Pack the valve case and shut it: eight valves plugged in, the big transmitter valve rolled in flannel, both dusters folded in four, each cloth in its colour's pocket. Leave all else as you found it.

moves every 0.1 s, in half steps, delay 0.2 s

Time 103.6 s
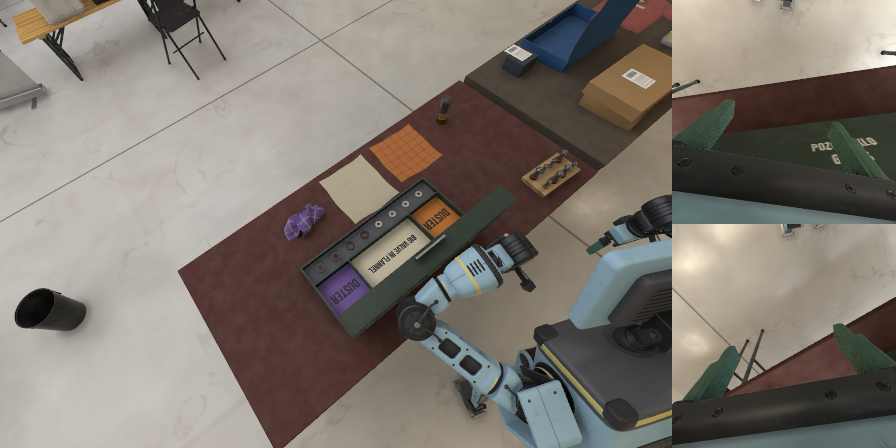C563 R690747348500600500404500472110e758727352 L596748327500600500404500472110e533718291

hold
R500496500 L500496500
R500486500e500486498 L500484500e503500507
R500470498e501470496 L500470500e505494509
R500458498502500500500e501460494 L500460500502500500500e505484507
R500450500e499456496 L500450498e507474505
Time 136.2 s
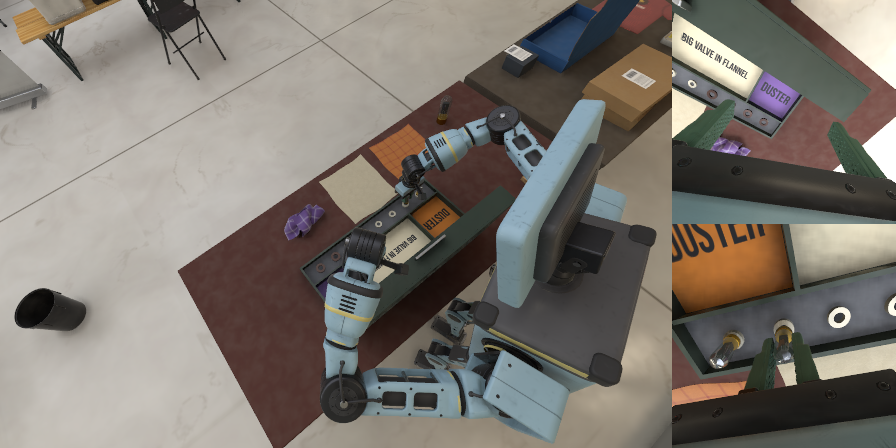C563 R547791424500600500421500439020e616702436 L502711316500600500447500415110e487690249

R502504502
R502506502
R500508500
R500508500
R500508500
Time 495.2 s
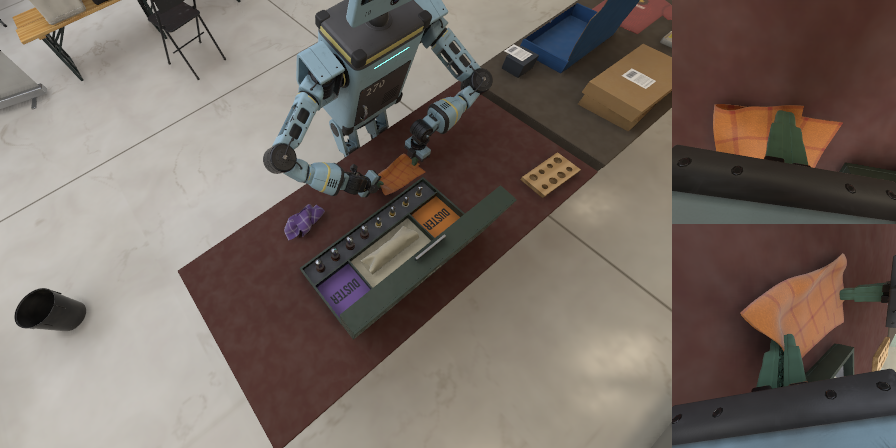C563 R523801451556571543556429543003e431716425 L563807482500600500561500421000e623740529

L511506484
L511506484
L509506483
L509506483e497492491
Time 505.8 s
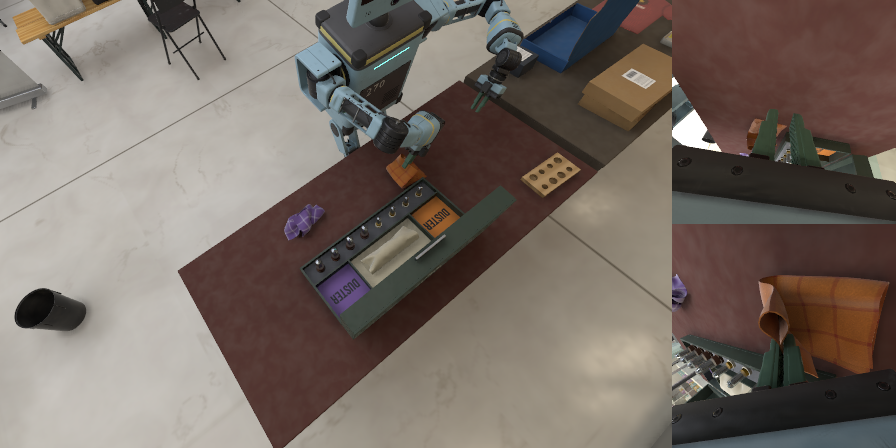C563 R550793467452579463563561548003e527711441 L627768521461587469561500421016e641706613

R518508511495500505500
R518510511495498505500
R518510511495498505500
R518510511495500505500
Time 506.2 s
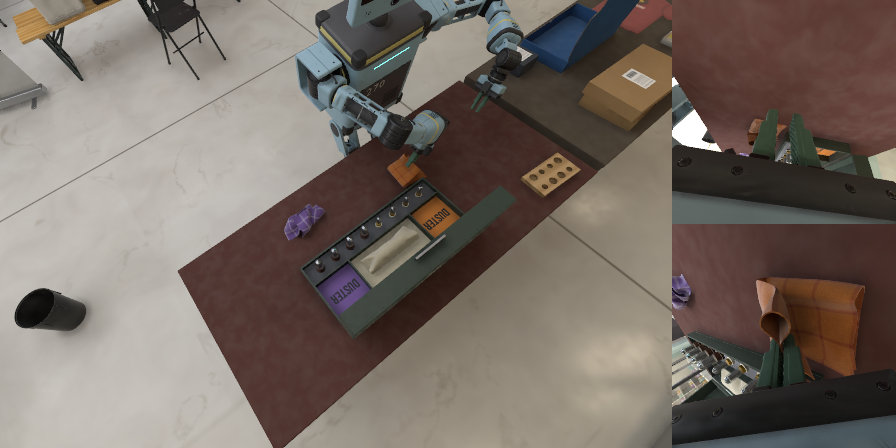C563 R554795470448575460560566546003e532714447 L628768521461587469561500421016e641706613

R516510513497500504500
R516512513497500504500
R516512511497500504500
R513512508
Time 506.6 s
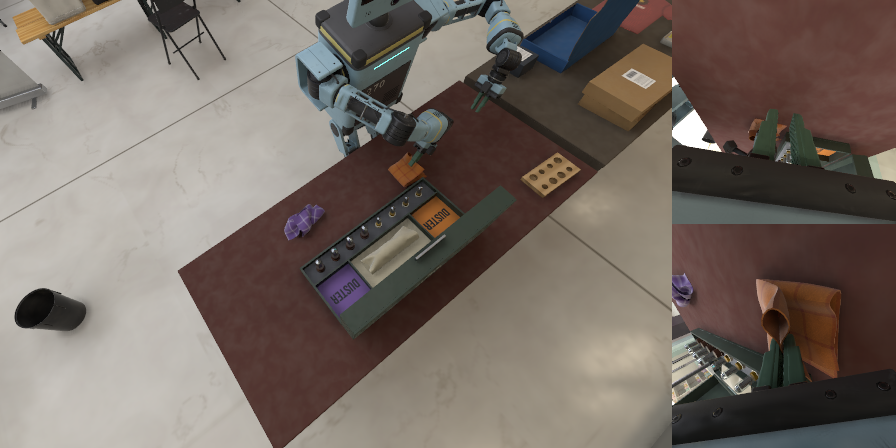C563 R557798473445572458557569544003e535718454 L628768521461587469561500421016e641706613

R509508506498500502500
hold
R502502500
hold
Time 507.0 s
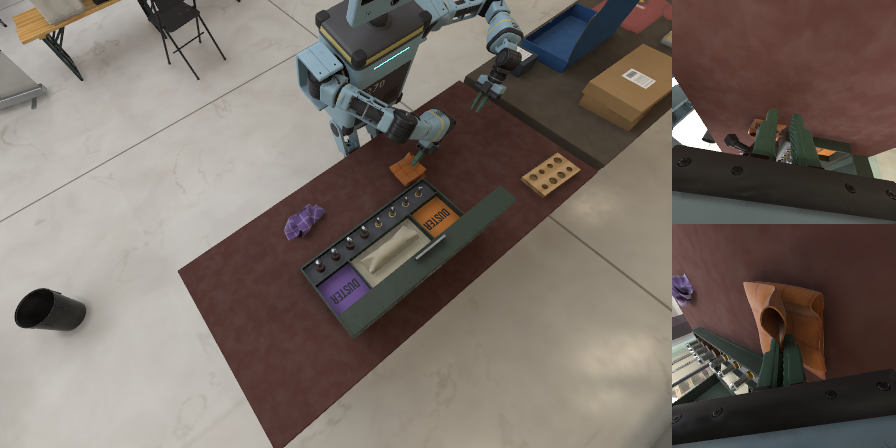C563 R560800474444570457556571543003e538721459 L627768521461587469561500421016e641706613

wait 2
R500500500502500500514
R502498502502500498513
R502498502503500496500
R504498503503500494500
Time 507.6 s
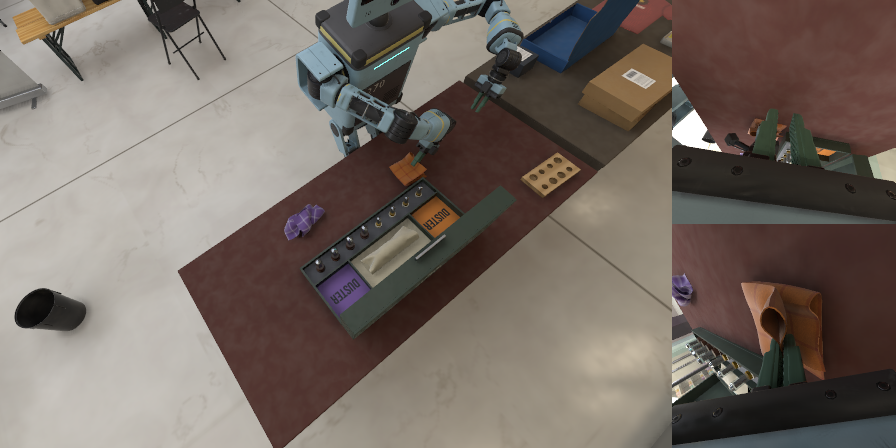C563 R560800474444571457556571543009e538721459 L627768521461587469561500421016e641706613

R511500506508500489500
R516500511511500486500
R518500513511500486500
R518500513510500488505
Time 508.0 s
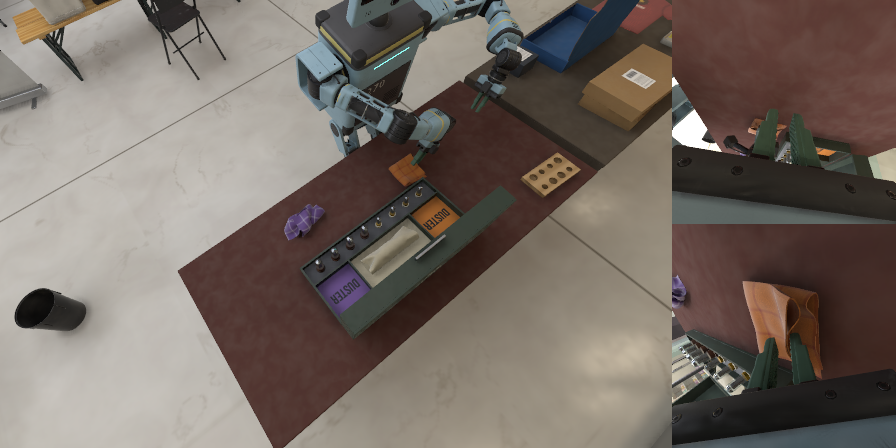C563 R561800475447575460559566546016e537719457 L627768521461587469561500421016e641706613

R518498513510500488500
R518496513511500486500
R514494511513500484500
R513486508516500480504
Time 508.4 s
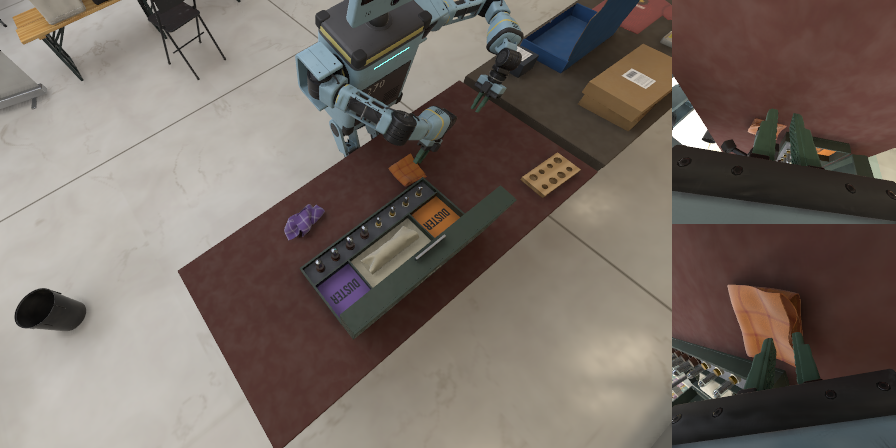C563 R565799478455583466566556551021e536718455 L627768521461587469561500421016e641706613

R505476505514500480500
R500466502513500482504
R498464502513500484500
R494464499513500484510
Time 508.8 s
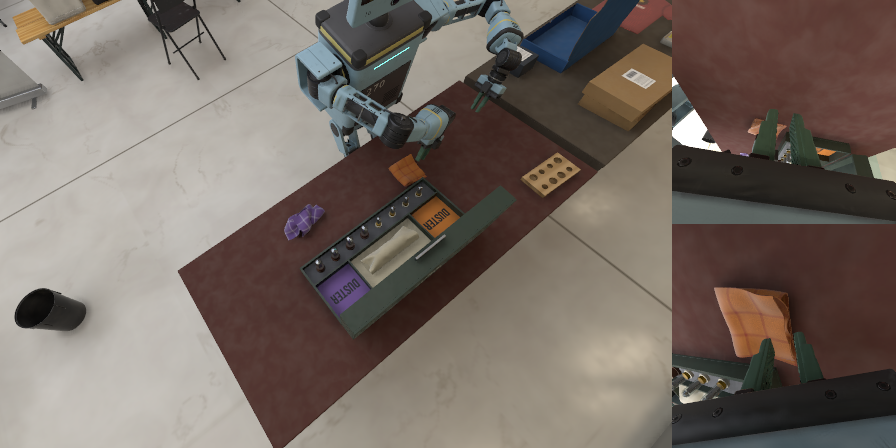C563 R568796480467591475572541556025e532714448 L627768521461587469561500421016e641706613

R483470491513500484500
R473476483513500482506
R463482477513500484500
R460486473513500486506e436482450
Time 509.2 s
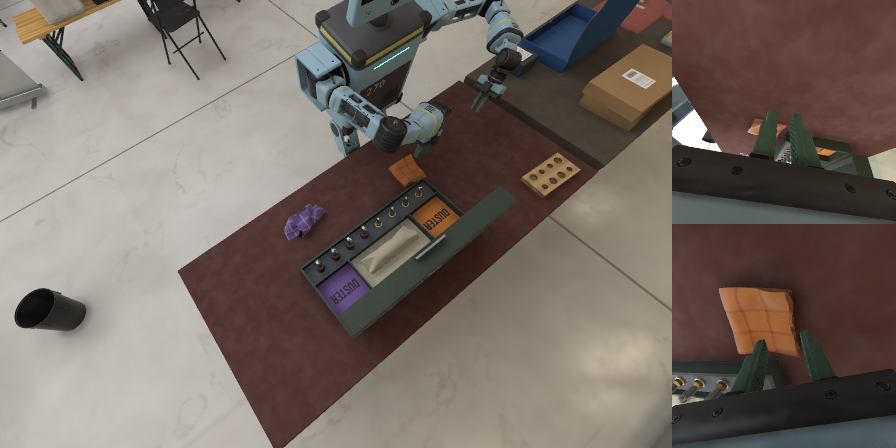C563 R565788479481597485577524559045e521708435 L628768521460587469561500421016e641706613

R460492473510500488500
R458496474510500488504
R457500476510502490500
R458502474508502491503
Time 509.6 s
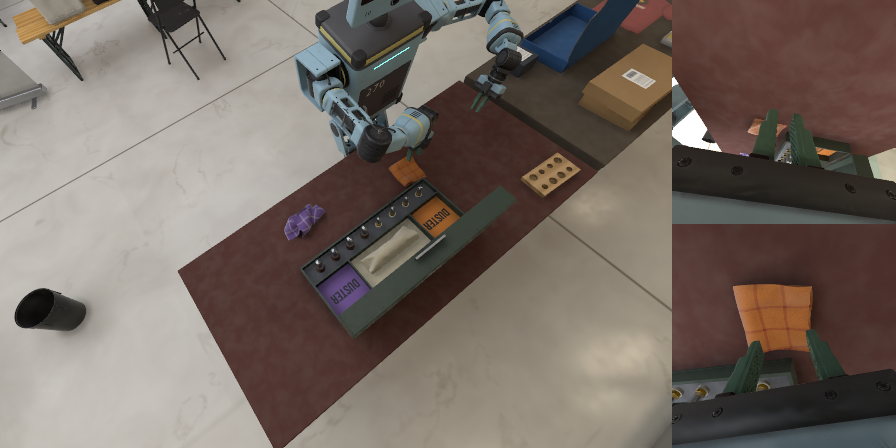C563 R558785474491599493578512561051e511706427 L627768521461587469561500421016e641705613

R459508477506500491500
R463510477506500491500
R471510483505500493500
R478510486505500497500
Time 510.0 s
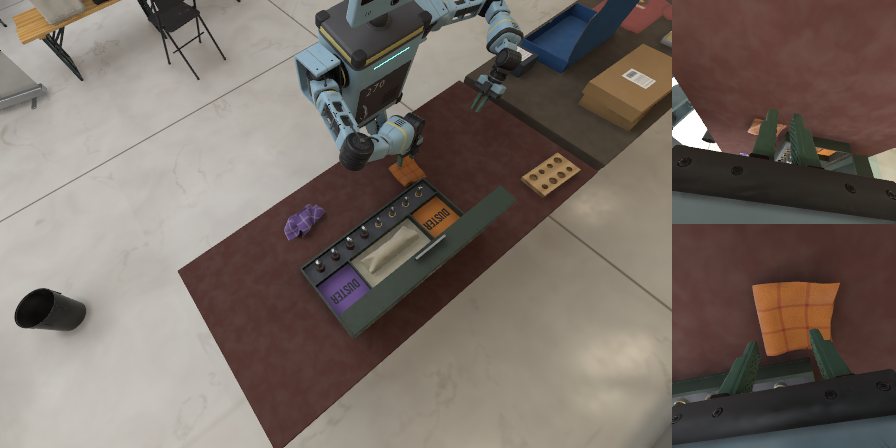C563 R549786469499600499579502561058e496706420 L627768521461587469561500421016e641705613

R489506494502500498500
R496502497500500500505
R500500500500500500500
hold
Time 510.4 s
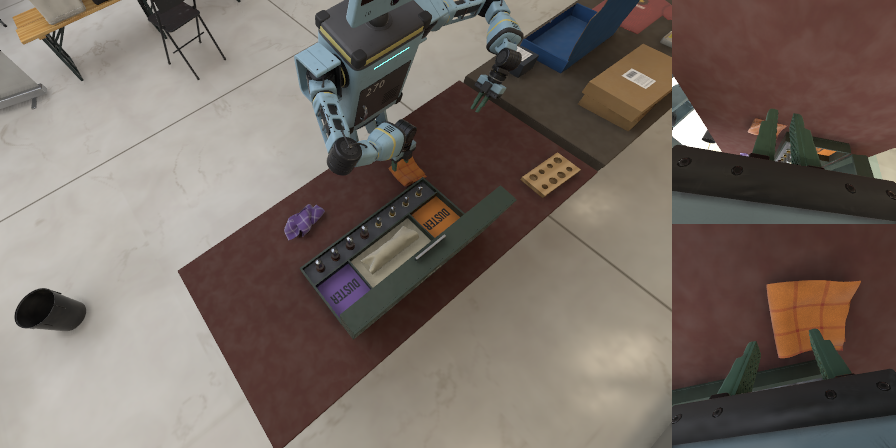C563 R544788466503600502579497561058e487707418 L627768521461587469561500421016e641706613

R500500500500500500497
hold
hold
R502500502500508500500
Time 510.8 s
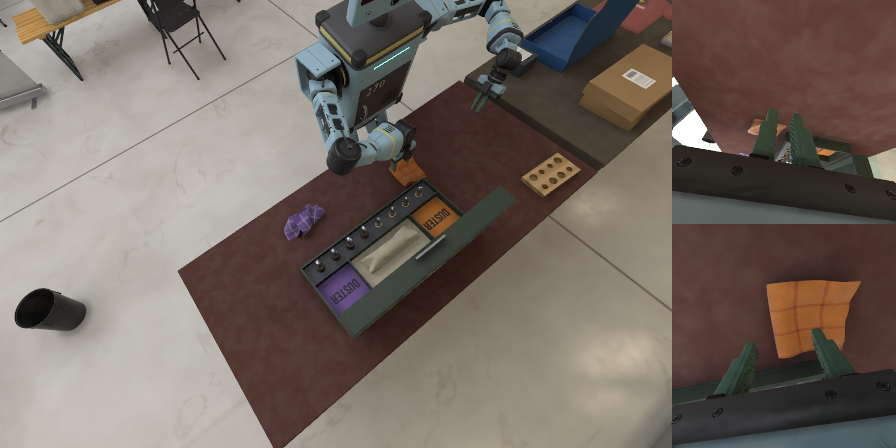C563 R544788466503600502579497561060e487707418 L627768521461587469561500421016e641706613

R503500507500516500500
R502500511500526502500
R504500513500534502503
R503500515500538502500
